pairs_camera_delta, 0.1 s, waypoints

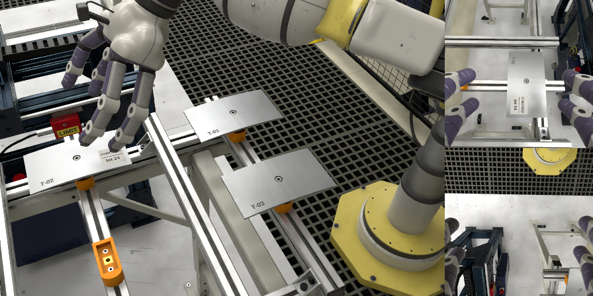R 219 -479 1226, -1 69 72, 43 65 -62, 202, tips 29 -117 235, 29 116 235, -29 116 235, -29 -116 235. L -255 -76 882, -55 73 41, -40 -66 64, 149, tips 29 88 235, 29 -88 234, -29 -88 235, -29 88 235. Camera 783, 1 -69 -72

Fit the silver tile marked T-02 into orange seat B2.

done
